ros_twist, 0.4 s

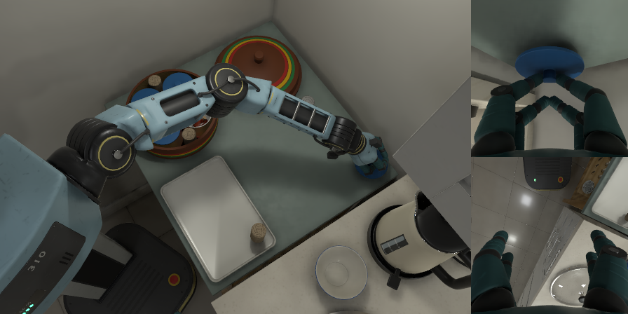R 348 17 1098, 0 0 -100, 0 100 0, 112, tips 19 -66 131, 19 66 131, -19 66 131, -19 -66 131. L 520 697 896, 55 38 -74, -56 83 0, 15, tips 18 15 130, 19 -16 131, -19 -6 128, -19 6 128. Base. Camera 423 141 1898, -21 31 -93, 83 56 0

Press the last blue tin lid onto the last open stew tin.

right_twist: {linear: {x: -0.001, y: 0.000, z: 0.000}, angular: {x: 0.00, y: 0.00, z: 0.00}}
right_gripper: {position: 0.112}
right_thumb: {thumb_x: 0.000, thumb_y: 0.000, thumb_z: 0.000}
right_index: {index_x: 0.000, index_y: 0.000, index_z: 0.000}
right_middle: {middle_x: 0.000, middle_y: 0.000, middle_z: 0.000}
right_ring: {ring_x: 0.000, ring_y: 0.000, ring_z: 0.000}
left_twist: {linear: {x: -0.125, y: -0.047, z: 0.148}, angular: {x: 0.00, y: 0.00, z: -0.74}}
left_gripper: {position: 0.000}
left_thumb: {thumb_x: 0.000, thumb_y: -0.002, thumb_z: 0.000}
left_index: {index_x: 0.000, index_y: 0.003, index_z: -0.001}
left_middle: {middle_x: 0.000, middle_y: 0.001, middle_z: 0.000}
left_ring: {ring_x: 0.000, ring_y: -0.006, ring_z: -0.001}
cmd_vel: {linear: {x: 0.000, y: 0.000}, angular: {z: 0.000}}
